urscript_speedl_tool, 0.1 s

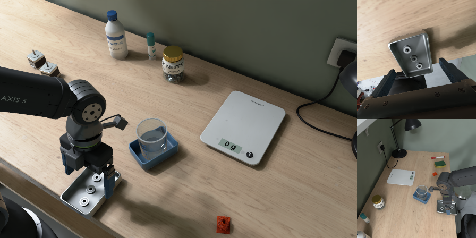R -224 704 409, -13 97 -21, 85 0 -53, 110. Camera 759, -2 77 64, 100 2 0

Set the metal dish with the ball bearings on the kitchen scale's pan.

speedl(in_tool([0.000, 0.000, 0.000, 0.00, 0.00, 0.00]), a=5)
rq_move(0)
